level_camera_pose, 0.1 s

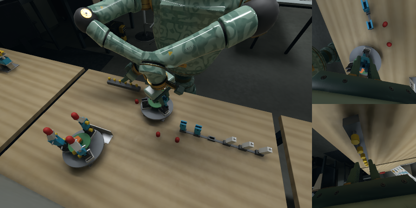R -186 548 618, -67 70 24, -34 0 -94, 26. L 27 464 385, 19 97 16, -74 25 -63, 20. Base. Camera 615, -1 79 62, 100 2 0
R453637404433570524466500406026 L507616346519597516426525437020 B500500500

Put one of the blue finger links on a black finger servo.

R453638404 L506617346517597515426523437002
